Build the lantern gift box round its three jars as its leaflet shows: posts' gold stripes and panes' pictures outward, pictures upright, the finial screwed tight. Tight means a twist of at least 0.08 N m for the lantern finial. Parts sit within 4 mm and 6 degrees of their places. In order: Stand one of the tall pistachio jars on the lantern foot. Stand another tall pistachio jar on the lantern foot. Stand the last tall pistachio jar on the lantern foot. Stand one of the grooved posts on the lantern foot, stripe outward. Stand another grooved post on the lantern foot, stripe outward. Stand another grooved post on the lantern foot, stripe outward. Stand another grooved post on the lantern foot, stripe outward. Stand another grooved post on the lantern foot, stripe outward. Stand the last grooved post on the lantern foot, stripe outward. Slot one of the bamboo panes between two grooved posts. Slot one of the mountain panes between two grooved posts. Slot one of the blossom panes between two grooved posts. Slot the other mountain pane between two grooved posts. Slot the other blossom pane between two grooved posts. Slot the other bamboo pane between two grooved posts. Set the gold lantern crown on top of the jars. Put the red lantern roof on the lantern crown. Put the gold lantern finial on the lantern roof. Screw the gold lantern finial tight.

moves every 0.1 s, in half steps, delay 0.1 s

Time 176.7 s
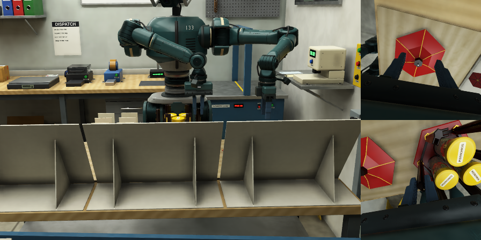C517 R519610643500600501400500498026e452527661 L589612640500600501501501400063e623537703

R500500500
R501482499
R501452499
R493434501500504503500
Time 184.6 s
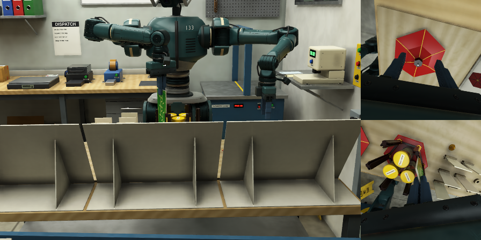C517 R482591634499600500414500448002e415527664 L589612640500600501501501400063e623537703

R500578500
R500566500
R500548500
R500530500
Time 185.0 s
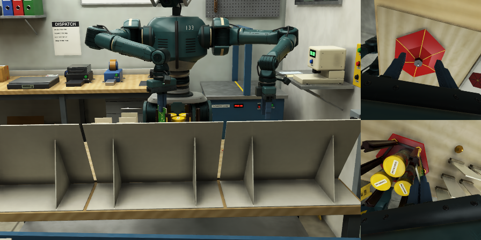C517 R482606634499600501415500448002e416533663 L589612640500600501501501400063e623537703

R499514501
hold
hold
hold
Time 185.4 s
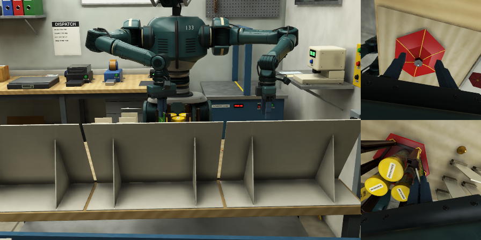C517 R482609634500600500415500448002e416535663 L589612640500600501501501400063e623537703

R500504500501502499526
hold
R500504500500500500500
hold
